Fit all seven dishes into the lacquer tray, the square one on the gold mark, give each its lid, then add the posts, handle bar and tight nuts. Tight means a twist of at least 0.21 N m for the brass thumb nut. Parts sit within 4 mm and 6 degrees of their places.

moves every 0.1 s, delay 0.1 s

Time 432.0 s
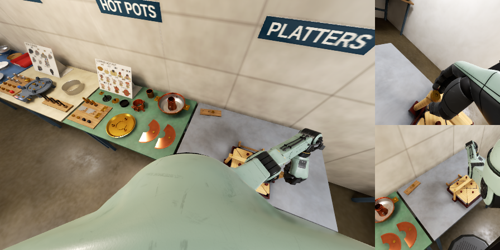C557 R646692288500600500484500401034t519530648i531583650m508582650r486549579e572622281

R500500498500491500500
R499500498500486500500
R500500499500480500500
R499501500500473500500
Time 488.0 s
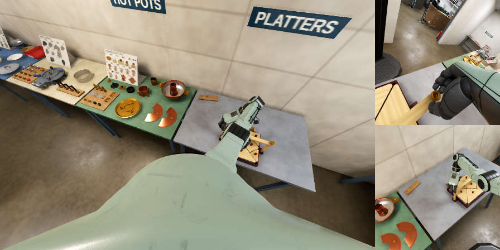C557 R572696371500600500401500489033t520530648i530582650m508582650r487549579e551618312

Rt499504500i500495500m500495500
Ri500495500m500495500
Rt500503500i500494500m500495500
Rt500499500i500499500m500499500
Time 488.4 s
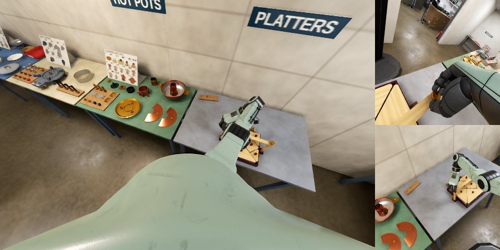C557 R572696371500600500401500489022t519535649i531576651m508575650r487549579e551618312

Rt501508498i499495498m500496498r500500499
Rt502518495i499491497m500492496r500500496
Rt502525492i498487496m499489495
Rr500500496
Rt502523492i498486495m499488495r500500497
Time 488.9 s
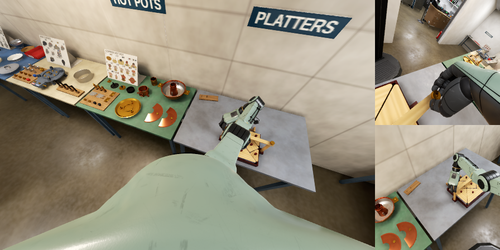C557 R572696371500600500401500489018t520538648i531575650m508574649r487549576e551618311

Rr500500497
Rr500501497
Ri498487496r500501497
hold
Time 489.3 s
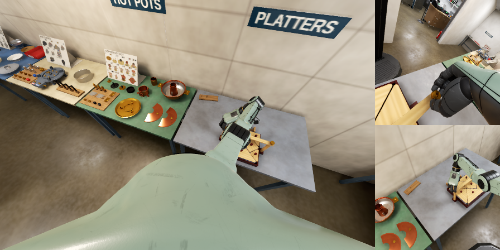C557 R572696371500600500401500489017t520538648i531574650m507573649r487549572e551618312

Rr500501497
hold
hold
R500500500500505500500m500490496r500501499
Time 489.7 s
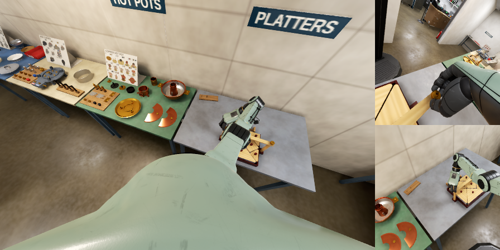C557 R572696371500600500401500489017t520538648i531575650m507573649r487551568e551618312

R501500500500511500500
R501500499500517499500
R500500499500521499500
R500500500501524500500
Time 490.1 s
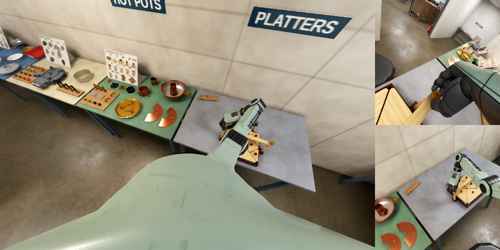C557 R573696371500600500400501509017t519538648i532575650m507574650r487551568e550623307

R500500500501525500500
R500500499500524500500
R500501499500524500500
R500501500501524500500
